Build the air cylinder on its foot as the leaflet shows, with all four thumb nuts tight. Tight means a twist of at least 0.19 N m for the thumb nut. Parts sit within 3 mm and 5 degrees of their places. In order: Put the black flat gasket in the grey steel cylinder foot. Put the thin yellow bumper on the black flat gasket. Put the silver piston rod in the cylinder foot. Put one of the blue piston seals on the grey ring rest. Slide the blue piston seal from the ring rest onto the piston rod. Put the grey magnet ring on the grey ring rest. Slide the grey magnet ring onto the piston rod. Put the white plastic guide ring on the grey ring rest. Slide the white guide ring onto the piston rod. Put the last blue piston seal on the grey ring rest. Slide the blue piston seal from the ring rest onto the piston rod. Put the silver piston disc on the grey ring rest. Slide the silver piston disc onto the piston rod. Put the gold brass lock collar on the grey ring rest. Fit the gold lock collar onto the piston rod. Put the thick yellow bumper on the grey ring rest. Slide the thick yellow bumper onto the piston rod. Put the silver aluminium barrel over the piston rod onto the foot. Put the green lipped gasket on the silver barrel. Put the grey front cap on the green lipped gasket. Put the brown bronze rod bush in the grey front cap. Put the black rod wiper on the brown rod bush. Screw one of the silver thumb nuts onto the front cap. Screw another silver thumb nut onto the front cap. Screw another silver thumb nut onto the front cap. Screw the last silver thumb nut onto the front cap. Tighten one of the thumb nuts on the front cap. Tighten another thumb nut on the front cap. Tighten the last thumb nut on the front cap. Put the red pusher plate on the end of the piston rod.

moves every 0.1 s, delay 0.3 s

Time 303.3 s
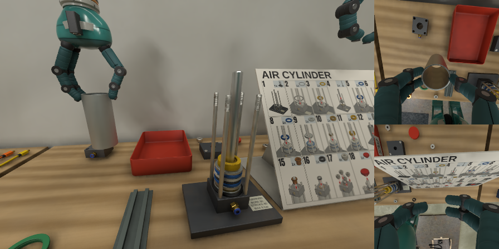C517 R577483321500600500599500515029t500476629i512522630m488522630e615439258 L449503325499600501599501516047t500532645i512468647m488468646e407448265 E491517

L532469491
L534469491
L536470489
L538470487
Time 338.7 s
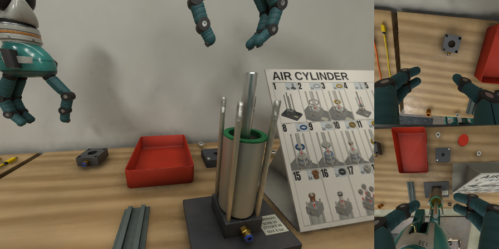C517 R514485313499600500599501516060t500461637i512538639m488538639e581432279 L415520327499600500599501517061t500540645i512461647m488462646e390458256 E491517

hold
R507497509501500500500 L503503505501501500500t500503500i500497500m500496500
R515495517 L506508509501502500500t500506500i500495500m500494500
R520497523 L508514514500503500500t500505500
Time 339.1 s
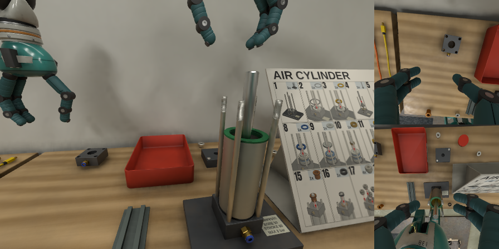C517 R514485313499600500599501516060t500461637i512538639m488538639e581432279 L415519327499600500599501517061t500540645i512461647m488462646e390458257 E491517

R522501528 L509520517500503500500
R524503533 L511524520500504500500
R525503535 L511525521500504500500
R524502533 L511525520500504500500
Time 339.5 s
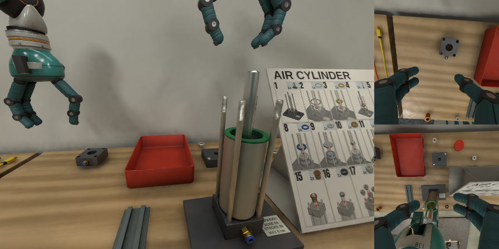C517 R521484321499600501599501517060t500461637i512538639m488538639e583434279 L417524331499600501599500513071t500544645i512457647m488457646e395462261 E491517

R522500530 L510524518501504500500
R520501527 L508522515501503500500
R518503524 L505520512500502500500
R516503520 L503518507500502500500
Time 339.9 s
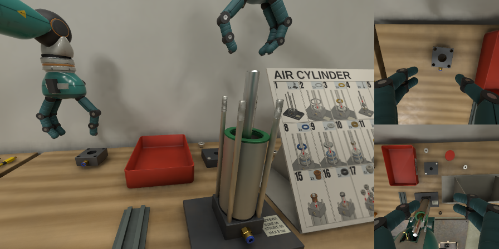C517 R531484335499600500599501516060t500461637i512538639m488538639e582438281 L422535340500600500600500507071t500545645i512457647m488456646e406470268 E491517

R512501517 L502514503
R506499510 L500508501
R502500503 L500503500
hold
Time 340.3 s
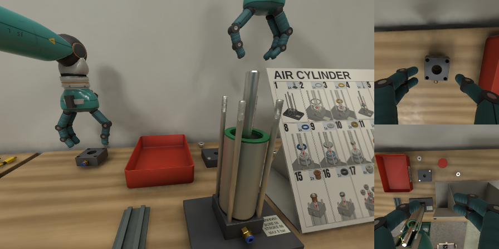C517 R539485345499600500599501517060t500461637i512538639m488538639e579440283 L424543344500600501600500504071t500545645i512457647m488456646e413475271 E491517

hold
hold
hold
R499500500 L500501500
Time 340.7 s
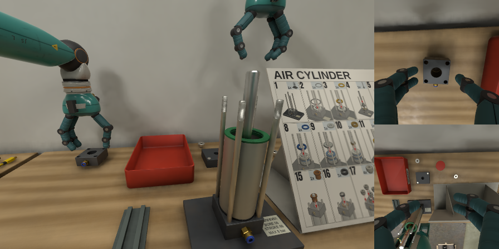C517 R540485347499600501599501517060t500461637i512538639m488538639e579440283 L424544344500600501600500504071t500545645i512457647m488456646e413476271 E491517

R499501500 L500502499
hold
hold
hold
L500505500
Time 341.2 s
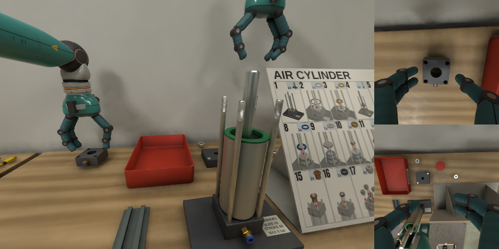C517 R540486347499600501599501516060t500461637i512538639m488538639e579440283 L424545344500600501600500504071t500545645i512457647m488456646e413476271 E491517

L499511499
L499513500
L500511501
L500509500
L499508500
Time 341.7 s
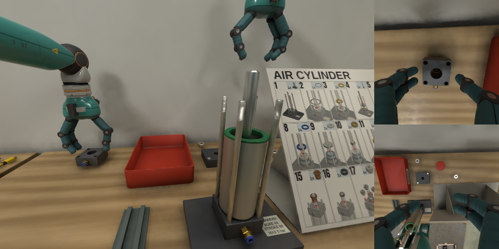C517 R540486347499600501599501516060t500461637i512538639m488538639e579440284 L424548344500600501600500504071t500545645i512457647m488456646e413478271 E491517

L500507500
L501507500
L500504500
hold
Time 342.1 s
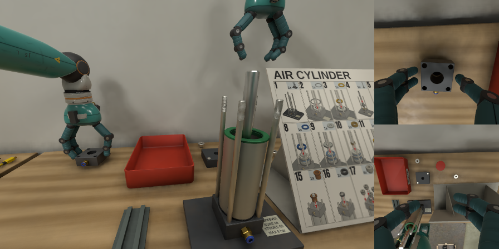C517 R540485347499600501599501516060t500461637i512538639m488538639e579440283 L424552344500600501600500504071t500545645i512457647m488456646e414480271 E491517

hold
hold
Lt500495500i500505500m500505500
L501500500
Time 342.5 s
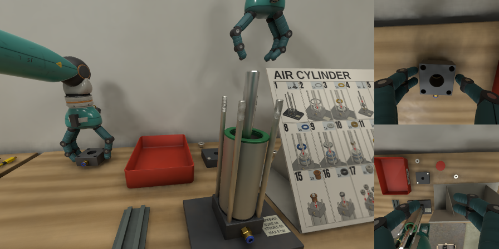C517 R540485347499600501599501516060t500461637i512538639m488538639e579440283 L424553344500600501600500504071t500545645i512457647m488456646e415480271 E491517

Lt500495500i500505500m500505500
Lt500495500i500505500m500505500
Lt500495500i500505500m500505500
Lt500495500i500505500m500505500
Lt500499500i500501500m500501500
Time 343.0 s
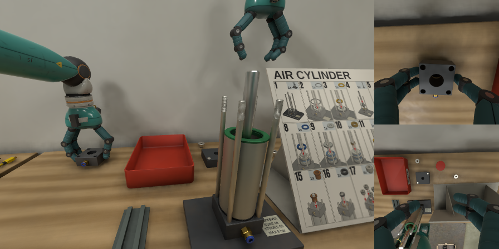C517 R540486347499600501599501516060t500461637i512538639m488538639e579440283 L424553344500600501600500504060t500539645i512462647m488461646e414480271 E491517

Lt500490498i500508499m500507499
Lt500480495i500516497m500515497
Lt500473492i500521495m500521496
Lt500474493
L499496500t500473492i500522495m500521495
L499492500m500521496
L499487500
L502485498
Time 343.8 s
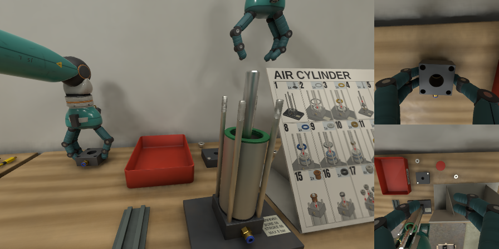C517 R540486347499600501599501516060t500461637i512538639m488538639e579440283 L424553344500600501600500504054t500535645i512464646m488464646e414480271 E491517

L506484496
L509484494499499500500
L512483494
L513481494
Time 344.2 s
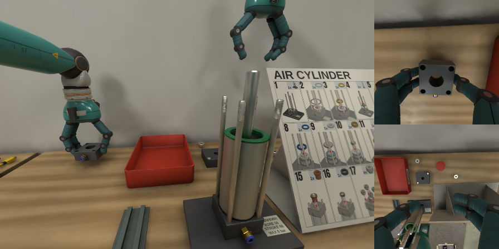C517 R540485347499600501599501516060t500461637i512538639m488538639e579440283 L425547343500600501600500504054t500535645i512464646m488464646e412477270 E491517

L516481492
L518480491500499500500
L520479490
L520477490500499500500
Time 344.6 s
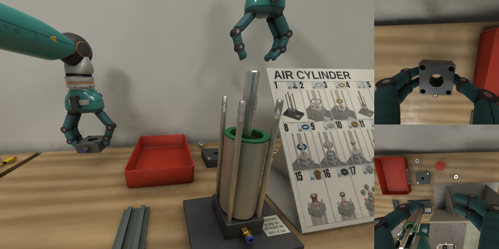C517 R540485347499600501599501516060t500461637i512538639m488538639e579440283 L431539340500600500600500505054t500535645i512464646m488464646e409471269 E491517

L521475488
L524474487499499500500
L526474486
L528474485500498500500
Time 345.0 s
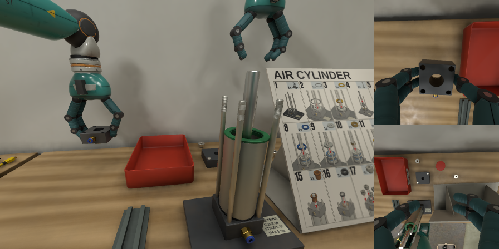C517 R540486347499600501599501516060t500461637i512538639m488538639e579440283 L440530336499600501600501506054t500535645i512464646m488464646e408465268 E491517

L530474483
L532473482500499499500
L535472481499499499500
L536471480499498500500
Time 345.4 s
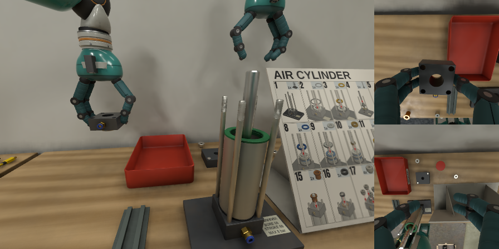C517 R540486347499600501599501516060t500461637i512538639m488538639e579440283 L452519329499600501600501509054t500535645i512464646m488464646e409458268 E491517

L538470480500498500500e516479501
L539469480500498500500e519478501
L540470479e522481501
L541472477499498500500e523483500
